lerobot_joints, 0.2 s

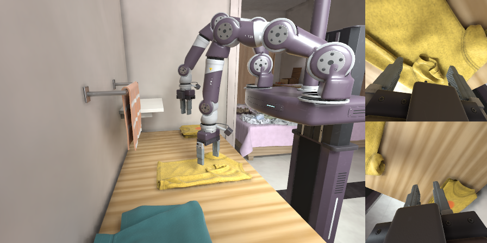R joints 23 9 56 81 1 34 -63, 395 -330 979, -1 1 -100, 63 -77 -1, 30. L joints -37 59 9 104 0 8 -16, 351 -34 840, -1 0 -100, -81 -59 0, 94. Torso joints 792. Base. Camera 567 709 1212, -14 -95 -26, -99 15 -3
{"right_j1.pos": 23.0, "right_j2.pos": 9.4, "right_j3.pos": 55.8, "right_j4.pos": 80.9, "right_j5.pos": 0.6, "right_j6.pos": 34.4, "right_j7.pos": -62.9, "right_grip.pos": 32, "left_j1.pos": -37.5, "left_j2.pos": 58.7, "left_j3.pos": 9.2, "left_j4.pos": 104.3, "left_j5.pos": 0.0, "left_j6.pos": 8.2, "left_j7.pos": -16.2, "left_grip.pos": 100, "t1.pos": 791.8, "forward.pos": 0.0, "left.pos": 0.0, "turn_left.pos": 0.0}

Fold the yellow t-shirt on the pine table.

{"right_j1.pos": 23.0, "right_j2.pos": 9.4, "right_j3.pos": 55.8, "right_j4.pos": 80.9, "right_j5.pos": 0.6, "right_j6.pos": 34.4, "right_j7.pos": -62.9, "right_grip.pos": 32, "left_j1.pos": -38.7, "left_j2.pos": 57.2, "left_j3.pos": 8.8, "left_j4.pos": 104.8, "left_j5.pos": 0.1, "left_j6.pos": 9.7, "left_j7.pos": -13.0, "left_grip.pos": 100, "t1.pos": 791.8, "forward.pos": 0.1, "left.pos": 0.0, "turn_left.pos": 0.0}
